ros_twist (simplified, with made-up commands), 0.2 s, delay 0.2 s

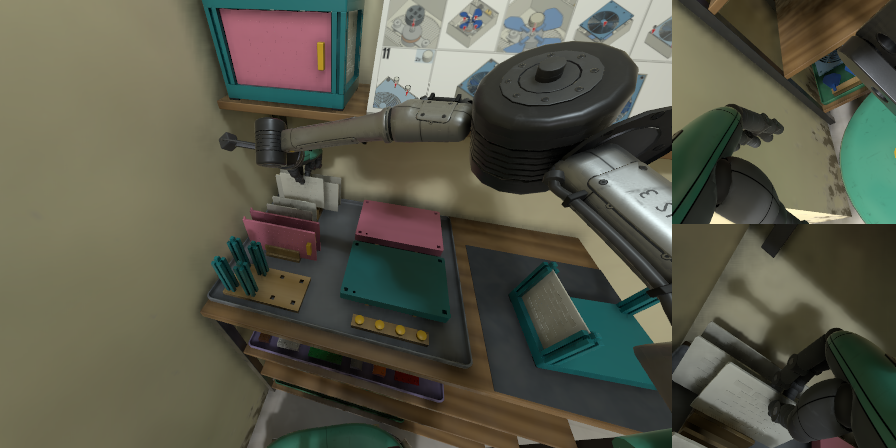R 664 17 947, 24 -9 -97, 91 -33 26, 0, tips 15 39 124, 23 53 126, 6 54 125, -10 42 56, -22 42 51. L 68 249 468, 4 6 -100, -99 10 -3, 96, tips 15 12 123, 21 -106 124, 4 -106 125, -13 -107 122, -28 -104 102. Base. Head -6 36. Camera 150 -9 1279, 71 -9 -70, -10 -99 2

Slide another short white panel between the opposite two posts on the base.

right_twist: {linear: {x: -0.049, y: -0.110, z: 0.001}, angular: {x: 0.00, y: 0.00, z: 0.00}}
right_gripper: {position: 0.000}
right_thumb: {thumb_x: 0.000, thumb_y: 0.000, thumb_z: 0.000}
right_index: {index_x: 0.000, index_y: 0.000, index_z: 0.000}
right_middle: {middle_x: 0.000, middle_y: 0.000, middle_z: 0.000}
right_ring: {ring_x: 0.000, ring_y: 0.000, ring_z: 0.000}
right_little: {little_x: 0.000, little_y: 0.000, little_z: 0.000}
left_twist: {linear: {x: 0.000, y: 0.000, z: 0.000}, angular: {x: 0.00, y: 0.00, z: 0.00}}
left_gripper: {position: 0.096}
left_thumb: {thumb_x: 0.000, thumb_y: 0.000, thumb_z: 0.000}
left_index: {index_x: 0.000, index_y: 0.000, index_z: 0.000}
left_middle: {middle_x: 0.000, middle_y: 0.000, middle_z: 0.000}
left_ring: {ring_x: 0.000, ring_y: 0.000, ring_z: 0.000}
left_little: {little_x: 0.000, little_y: 0.000, little_z: 0.000}
cmd_vel: {linear: {x: 0.000, y: 0.000}, angular: {z: 0.00}}
head: {pan: 0.00, tilt: 0.00}
